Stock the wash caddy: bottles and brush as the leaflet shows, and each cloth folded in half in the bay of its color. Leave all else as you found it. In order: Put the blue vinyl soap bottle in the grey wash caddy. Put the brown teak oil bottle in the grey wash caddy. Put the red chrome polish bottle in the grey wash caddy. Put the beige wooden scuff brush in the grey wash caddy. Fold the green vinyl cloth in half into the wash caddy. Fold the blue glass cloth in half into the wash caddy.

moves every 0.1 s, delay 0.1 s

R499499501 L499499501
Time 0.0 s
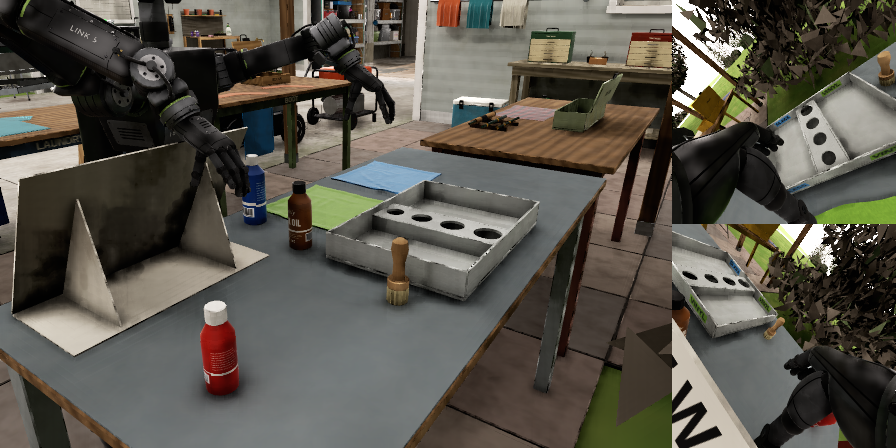C522 R455566458501600500594499466081t513490603i518589604m503589605r489590602l476588586e365491467 L522553543499600499406500535081t513510603i518411604m503410605r489410602l476412586e492516628

R499497501 L499497501
R499492501e501493499 L499492501e500494499
R499485501e502485499 L499485502e500486500
R499476502e502477499 L500477502e500478500
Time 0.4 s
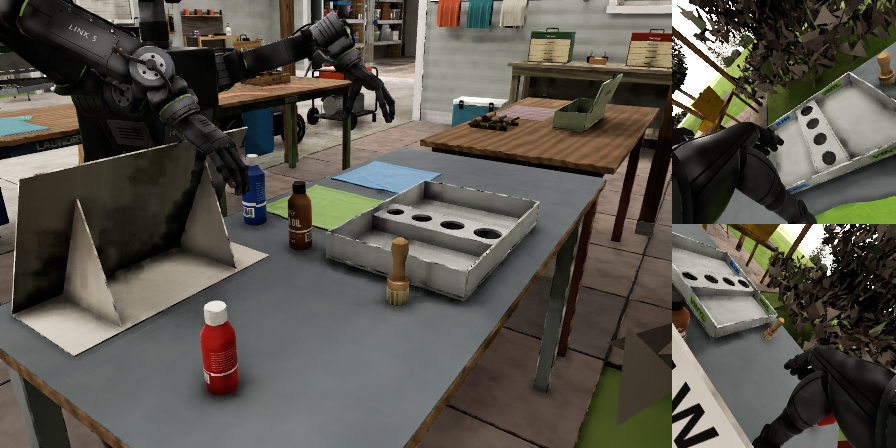C522 R455564458501600500594499465081t513490603i518589604m503589605r489590602l476588586e365489467 L522551543499600499406500535081t513510603i518411604m503410605r489410602l476412586e492514628

R499469502e501473500 L500470502e500472499
R499464502e499471501 L500465501e499470499
R499466501e500471501 L499466501e500470499
R499469501e501472500 L499469501e500472499
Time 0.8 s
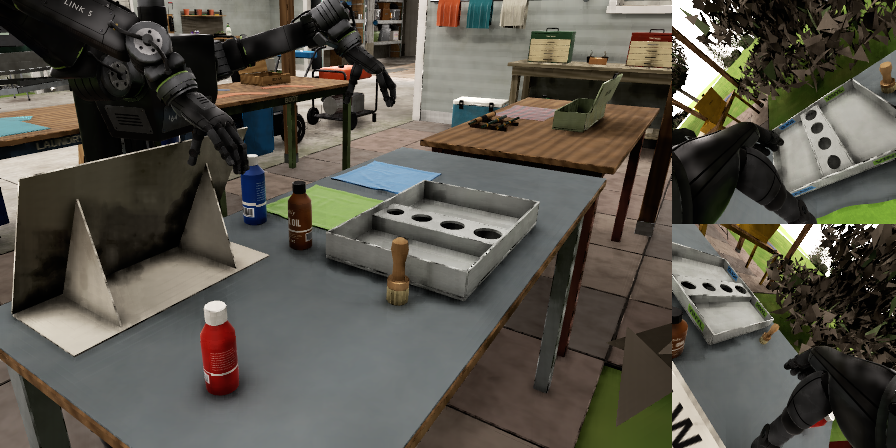C522 R455555459501600500594499465081t513490603i518589604m503589605r489590602l476588586e364482467 L522542543499600499406500535081t513510603i518411604m503410605r489410602l476412586e492507628

R500472501e502473499 L499472501e500473500
R500473501e502474499 L499473501e500474500
R500473501e502474499 L499473502e500474500
R499473501e502474499 L499474502e500475500
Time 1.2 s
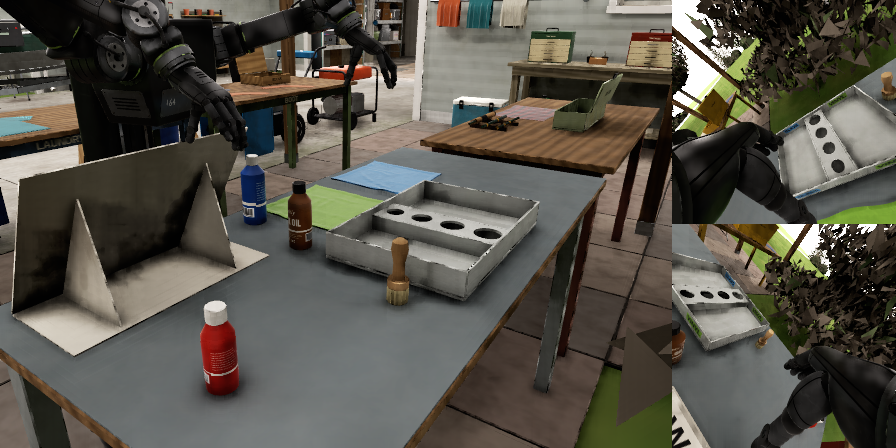C522 R455545458500600500594500465081t513490603i518589604m503589605r489590602l476588586e364471467 L522532543499600499406500535081t513510603i518411604m503410605r489410602l476412586e492496628

R499473502e502473499 L499473502e500474500
R499473502e502473499 L499473501e500474499
R499473502e502473499 L499473501e500474499
R499475501e502474499 L499476501e501475499
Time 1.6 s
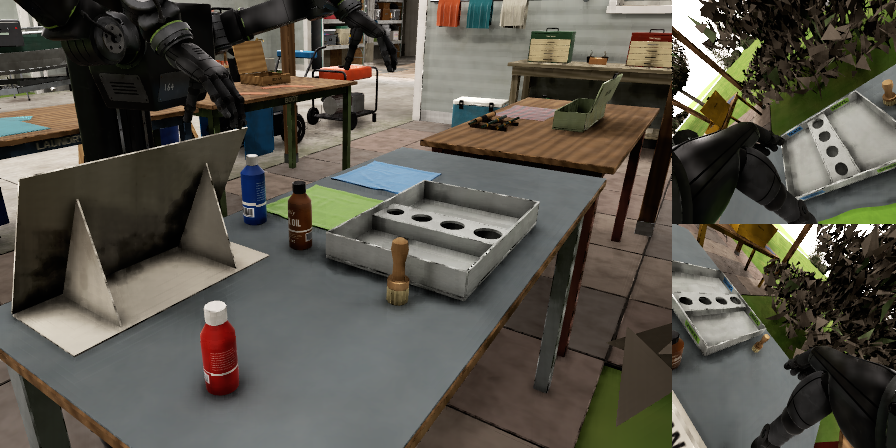C522 R455538459501600500594499465081t513490603i518589604m503589605r489590602l476588586e364464467 L522524543499600499406500535081t513510603i518411604m503410605r489410602l476412586e492489628

R499480501e504475498 L499481502e501477500
R499487501 L499488502
hold
hold
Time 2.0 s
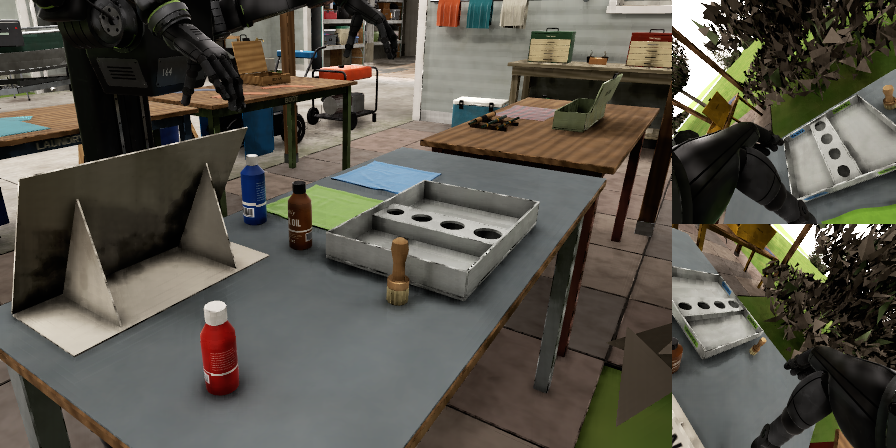C522 R455532458501600500594500466081t513490603i518589604m503589605r489590602l476588586e365456467 L522519543499600500406500535081t513510603i518411604m503410605r489410602l476412586e492482628

L500498501
hold
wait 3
Lr500504501
Li501500500m501500500r500524499l501513505
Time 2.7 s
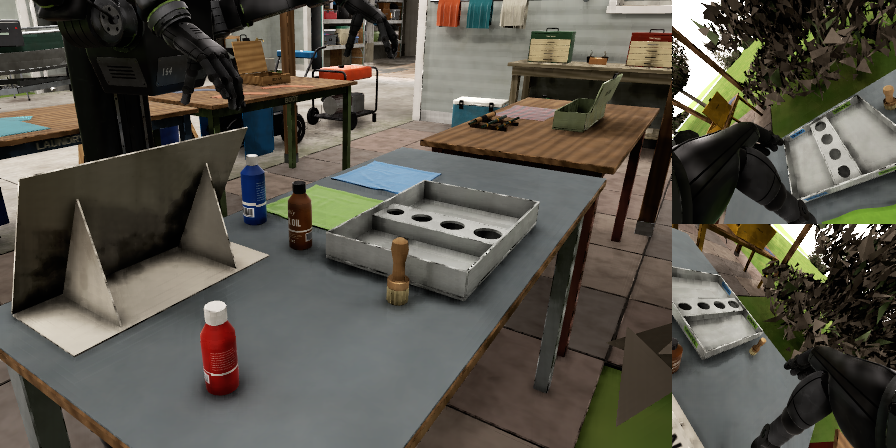C522 R455531458501600500594499465081t513490603i518589604m503589605r489590602l476588586e365456467 L522518543499600499406500535081t513510603i518411604m503410605r489411602l476412586e492481628

Li502500500r501550481l504539502
Lm502500500r502548459l506552481
Lr502526457l504538461
Lr501506474l502514467
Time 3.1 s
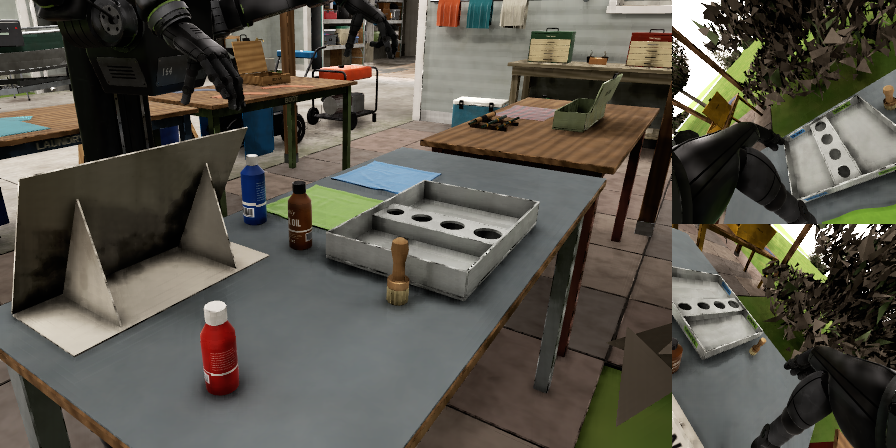C522 R455531458500600500594500465081t513490603i518589604m503589605r489590602l476588586e365456467 L522518543499600499406500535081t513510603i520411604m505410605r491466565l482467568e492481628

Ll500501483
Ll501500496
L498500502r500500499l501500498
L494501502500502500500e499497502
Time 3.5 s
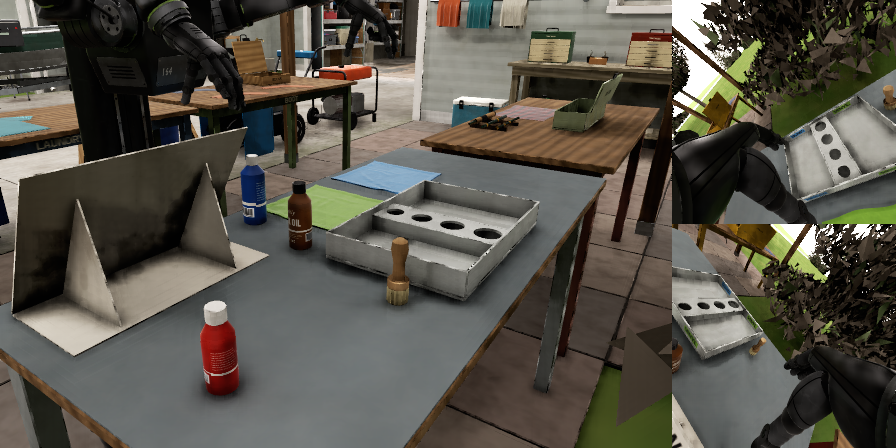C522 R455531458501600500594500465081t513490603i518589604m503589605r489590602l476588586e365456467 L522518543499600499406500535081t513511603i520411604m506410605r491466556l482468552e492481628

L488503502500504500500e498493504
L479507501500508500500l500500499e496487507
L470512501500511500500e494483509
L462516501499514500500e493482509
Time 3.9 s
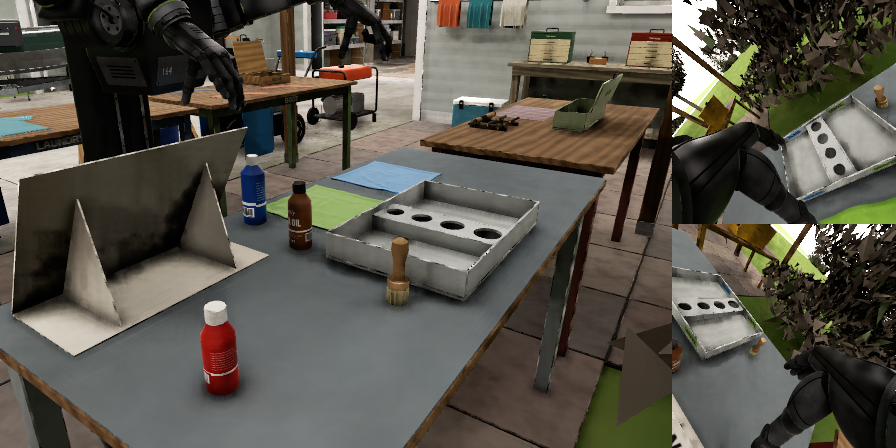C522 R455531458500600500594500466081t513490603i518589604m503589605r489590602l476588586e365456467 L517521543500600499409500542081t513511603i520411604m506410605r491466556l482468551e491478630

L457519502500515500500e494486509
L455522502500516501500
L455525502500516501500
L456526501500517501500
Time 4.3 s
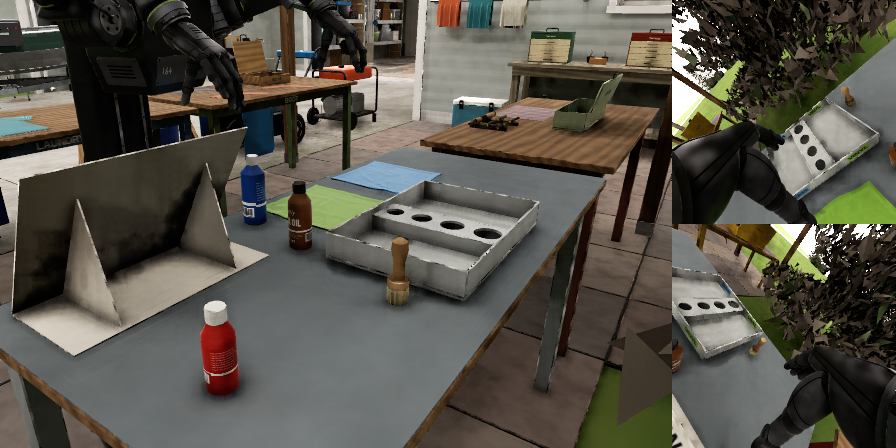C522 R455531458501600500594500465081t513490603i518589604m503589605r489590602l476588586e365456467 L502528543500600499418500557081t513511603i520411604m506410605r491466556l482468551e490475632

L457527500500517501500
L457528499500516501500
L456529499500516501500e504510493
L455529499499516500500
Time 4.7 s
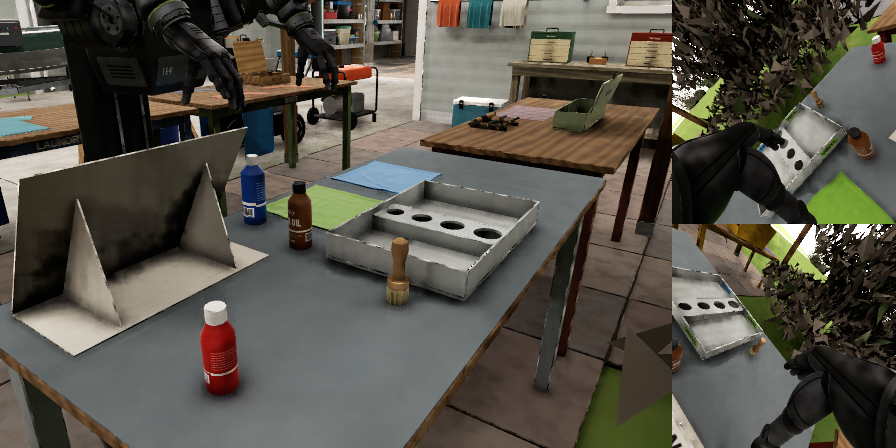C522 R455531458500600500594500465081t513490603i518589604m503589605r489590602l476588586e365456467 L489537542499600500430500571081t513511603i520411604m506410605r491466556l482468551e491479632

L457529500499516500500
L459529503500515500500e506520491
L461529504500515501500t500499500i500502501e506524491
L462530504500515501500t500493502i500505502m500504501r500500499l500499499
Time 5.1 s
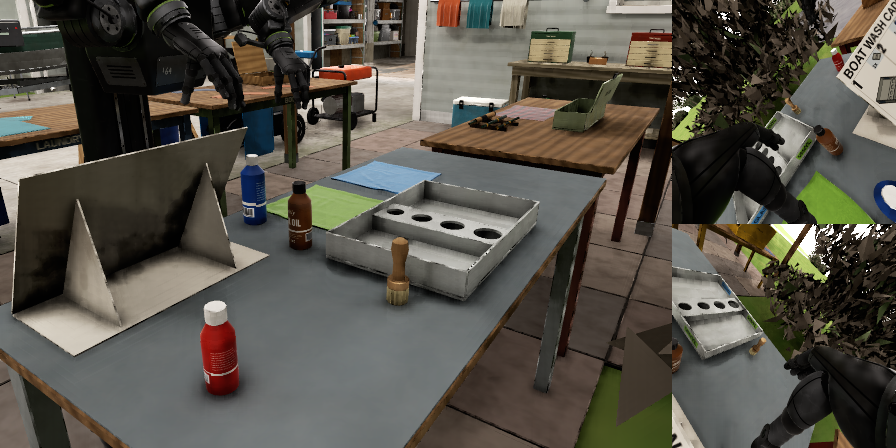C522 R455531458501600500594500465081t513490603i518589604m503589605r489590602l476588586e365456467 L475547542500600500443500582081t513510603i520411604m506410605r491466556l482468551e493484629

L462531502500515501500t500497501i500506501m500504500r501500500
L463533501500515500500t500494501m500504500r500500501
L465532500500514500500t500495500i500503499m500507499r500500501
L471529500500512500500i500503500m500504500
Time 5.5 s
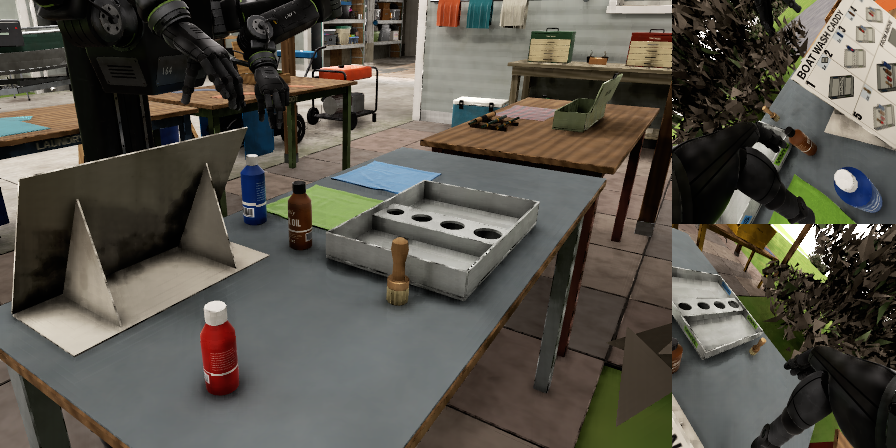C522 R455531458500600500594500465081t513490603i518589604m503589605r489590602l476588586e365456467 L463557542499600500458500591073t513503605i520418605m505417605r492466556l482467550e494492624

L477524500500509501500t500497500i500505500m500505500
L484517500499506501500t500496500i500505500m500505500
L489512501499504500500t500496500m500505500
Lt500490500i500504500m500505500r500500499
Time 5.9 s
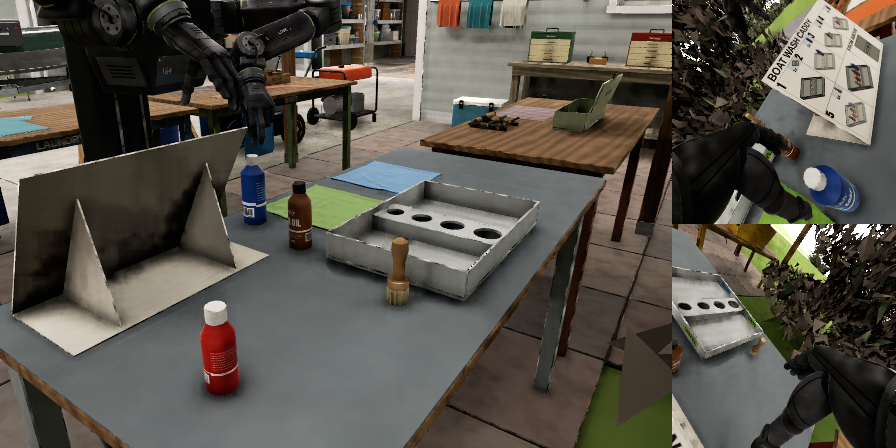C522 R455531458501600500594500465081t513490603i518589604m503589605r489590602l476588586e365456467 L457564541499600500466500594064t513499605i520424605m505422605r492466556l482467550e495497621

L497502502500501500500t500501500i500501500m500501500
Lt500501500
hold
hold
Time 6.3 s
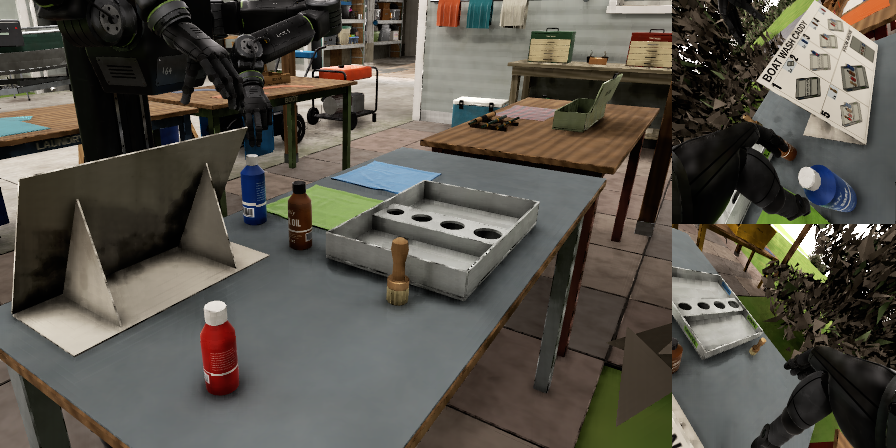C522 R455531458501600500594500465081t513490603i518589604m503589605r489590602l476588586e365456467 L456565542499600500467500594060t513497605i520424605m505424605r492466555l482467550e495499620

Li500499500
hold
L499499502
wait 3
L499502501i500501500m500501500
L498505501t500493500i500504500m500504500e500500497
L498510501t500499500i501500500m500501500e500504496
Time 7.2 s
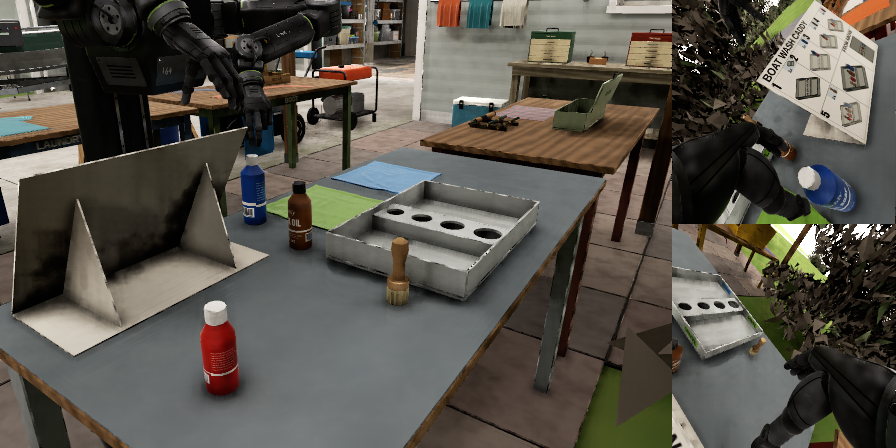C522 R455531458501600500594499465081t513490603i518589604m503589605r489590602l476588586e365456467 L456565542499600500467500594059t513497605i520425605m505425605r492466555l482467550e495499620

L498514501t500489499i500506500m500506499r500500499l500500499e500508496
L498518501t500500499i500502500m500502500r500500501l500500501
L499520502500501499500t500495500i500504500m500504500r500500501l501500500
L499520502t501484498i499510499m500510499r500500498l501500499
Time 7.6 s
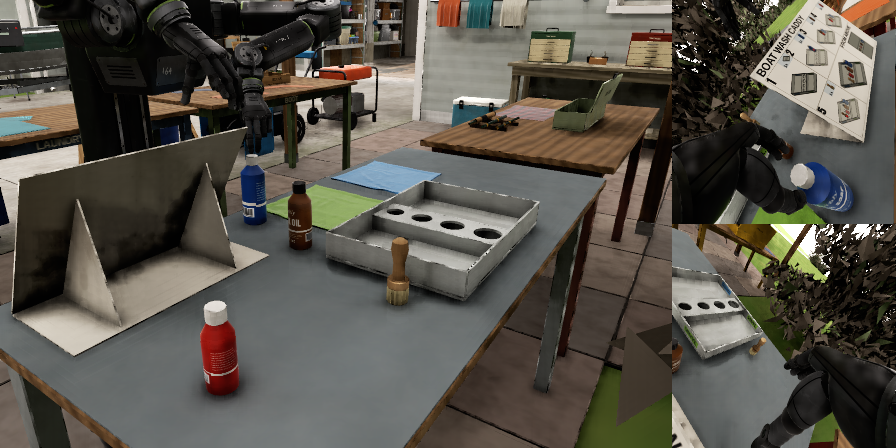C522 R455531458501600500594500465081t513490603i518589604m503589605r489590602l476588586e365456467 L455570542499600500467500594048t513490604i520429605m505429605r492466555l482467550e495501619

L500517502t500498500i500501500m500501500r499500500l500501500
L499513501t500504500i500499500m500499500r500500501l500500501
L499508501i501497500m500497501r500500501l500500501
L499504501
